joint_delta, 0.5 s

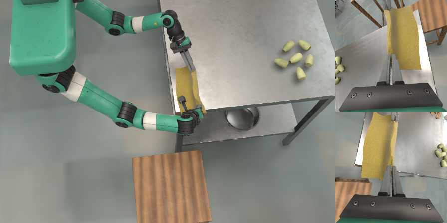R joints 22 38 69 -137 97 -111, 502 -219 884, 35 60 -72, 90 0 44, 4. L joints -11 33 79 -148 81 -84, 502 -28 884, 35 -60 -72, -90 0 -44, 4. Torso joints 243. Base. Camera 288 -836 2316, 5 39 -92, 99 -12 1

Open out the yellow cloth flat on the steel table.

R580381822638628569496 L498361845529589550496 B500500500
